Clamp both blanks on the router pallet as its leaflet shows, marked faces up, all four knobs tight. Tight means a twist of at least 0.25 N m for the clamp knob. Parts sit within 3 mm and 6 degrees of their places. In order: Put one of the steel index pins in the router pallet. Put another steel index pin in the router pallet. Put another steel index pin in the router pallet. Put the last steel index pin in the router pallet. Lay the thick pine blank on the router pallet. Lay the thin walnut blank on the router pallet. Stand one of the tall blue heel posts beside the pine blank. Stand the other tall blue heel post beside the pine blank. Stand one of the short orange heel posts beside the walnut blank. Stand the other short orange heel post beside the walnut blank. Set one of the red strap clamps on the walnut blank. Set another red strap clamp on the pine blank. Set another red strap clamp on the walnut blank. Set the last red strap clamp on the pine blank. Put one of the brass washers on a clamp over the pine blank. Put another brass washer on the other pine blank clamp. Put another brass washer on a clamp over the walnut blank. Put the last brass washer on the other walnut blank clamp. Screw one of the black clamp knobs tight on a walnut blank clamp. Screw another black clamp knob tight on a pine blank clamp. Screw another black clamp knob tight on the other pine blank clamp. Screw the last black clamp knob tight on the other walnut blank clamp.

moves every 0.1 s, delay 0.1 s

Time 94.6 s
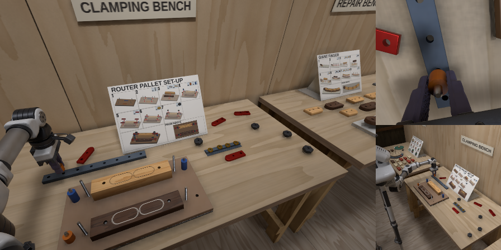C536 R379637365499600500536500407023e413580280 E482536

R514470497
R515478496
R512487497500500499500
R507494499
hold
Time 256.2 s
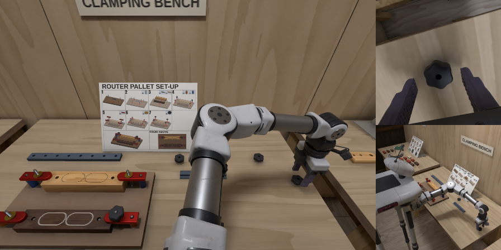C537 R602641352500600500495500400060e515566332 E500537

R500511500
hold
hold
R500500500500500500460
R500500500500500500460
R500500500500500500460
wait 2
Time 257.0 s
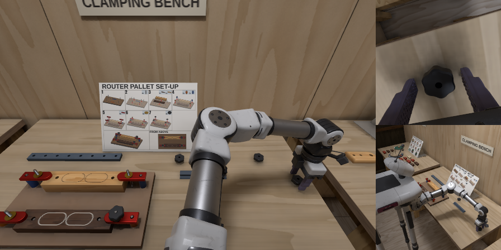C537 R602645352500600500495500400053e515568333 E500537

R500500500500500500460
R500500500500500500490
R500500500500500500490
R500500500500500500490
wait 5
R500492500
R500482500
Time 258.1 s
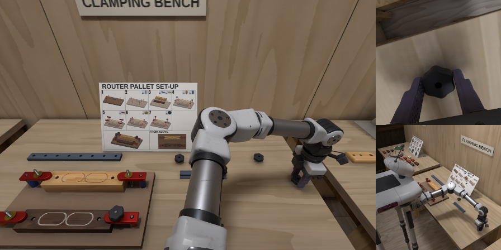C537 R602645352500600500495500400040e515568333 E500537

R500471499
R498464499
R491463499
R485467499
R484476500
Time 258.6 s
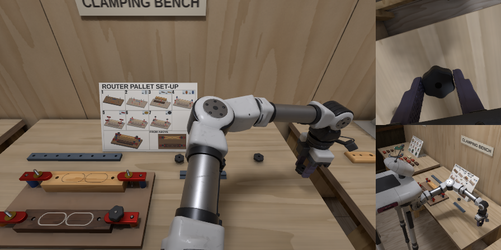C537 R599628352500600500495500400040e512561331 E500537

R486486499
R492494500
R498498500500500500500
hold
hold
R490495499500498500500
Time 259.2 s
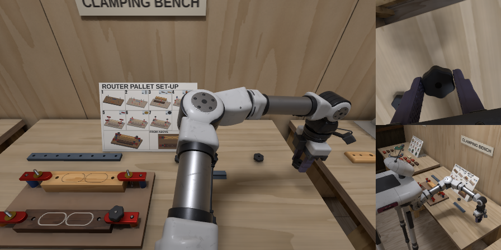C537 R595623352500600500495500400040e507556331 E500537

R479491499500496500500
R465488498500488500500e465493498
R456489498500479500500e456496497
R455492498499472500500e455503497
R459495498499468500500e460506496
